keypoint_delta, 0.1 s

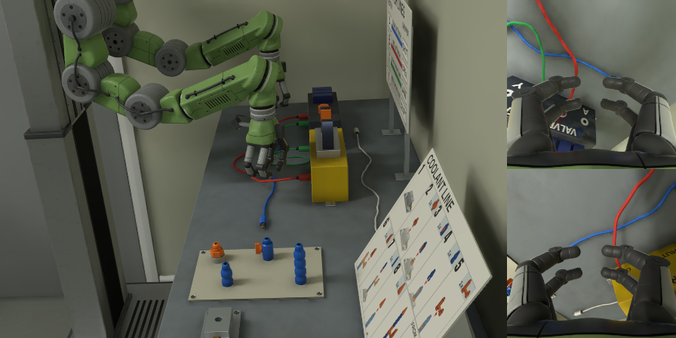R -18 713 1452, 1 100 0, 52 0 85, 27, tips 18 -22 130, 18 21 131, -18 21 131, -18 -22 130. L 9 713 1917, 1 100 -1, -41 1 91, 28, tips 18 22 131, 18 -22 130, -18 -22 131, -18 22 131. Base. Camera 1649, -3 43 90, 100 8 0

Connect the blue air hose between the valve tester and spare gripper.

R496504483483499507510499496t500500500i500500500m500500500r500500500 L498503509483500497512500505t500500500i500500500m500499500r500500500
